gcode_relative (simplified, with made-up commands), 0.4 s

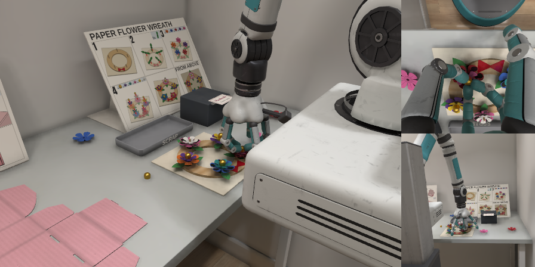R 367 -158 33, 0 0 -100, 81 58 0, 9, tips 0 -12 132, 89 -29 145, 7 10 133, -8 11 133, -90 -29 145. Base. Camera 16 496 442, 53 -72 -45, -80 -60 3

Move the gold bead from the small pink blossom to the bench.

G91 G1 X-0.2 Y0.2 Z9.9 A0.0 B0.0 C0.0 S0.0
